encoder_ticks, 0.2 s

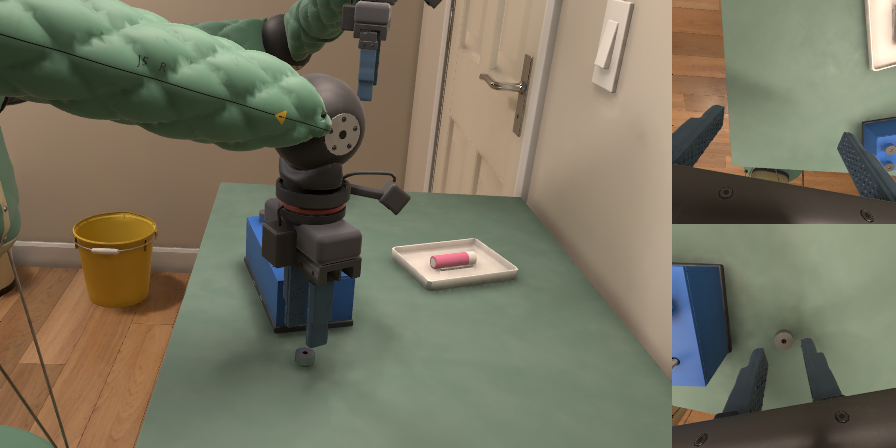R joints -42 130 39 108 114 -71 3, 733 -353 47, 0 0 -100, 62 -78 0, 33. L joints 94 32 -66 99 -83 115 -111, 751 95 208, 0 0 -100, 0 -100 0, 110. Torso joints 455. Camera 811 -984 416, -8 92 -38, 99 11 7
1565,3529,2489,3281,3348,1240,2078,33,3118,2414,1300,3169,1109,3361,782,110,455

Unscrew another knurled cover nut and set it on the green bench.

1587,3539,2477,3277,3367,1232,2179,33,3118,2414,1300,3169,1109,3361,782,110,455
